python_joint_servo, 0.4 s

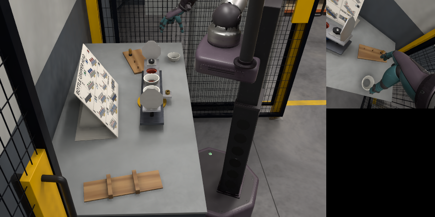R joints 98 66 59 102 -35 27 -51, 408 -316 219, 0 1 -100, 96 27 0, 96, tips 15 -13 123, 24 106 124, 6 106 126, -10 41 66, -21 39 60. Torso joints 862. Base. Camera -146 1282 1033, 27 -72 -63, -93 -36 0
arm.servo_j([1.715, 1.155, 1.028, 1.788, -0.616, 0.465, -0.893])
arm.gripper.move(0.096)
arm.move_thumb(0.015, -0.013, 0.123)
arm.move_index(0.024, 0.106, 0.124)
arm.move_middle(0.006, 0.106, 0.126)
arm.move_ring(-0.010, 0.041, 0.066)
arm.move_little(-0.021, 0.039, 0.060)
torso.move(0.862)
base.move(0.000, 0.000, 0.000)

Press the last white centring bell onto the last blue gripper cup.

arm.servo_j([1.695, 1.374, 0.946, 1.612, -0.683, 0.453, -1.012])
arm.move_thumb(0.015, -0.014, 0.123)
arm.move_index(0.024, 0.107, 0.124)
arm.move_middle(0.006, 0.107, 0.125)
arm.move_little(-0.021, 0.039, 0.059)
torso.move(0.861)
